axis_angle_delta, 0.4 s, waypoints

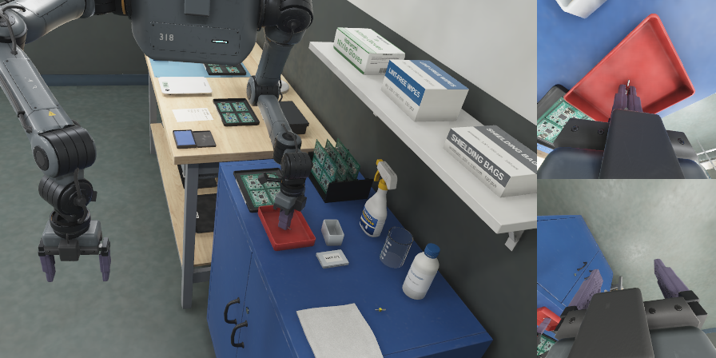R 575 -223 168, 0 0 -100, 0 -100 0, 94. L 249 278 20, 0 0 -100, 77 -64 0, 6. Base. Camera 1258 -21 900, -80 18 -57, 13 98 13

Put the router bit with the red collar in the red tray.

left position: 0.0 0.0 -0.1; gripper: 2.0
base: 0.0 0.0 0.0
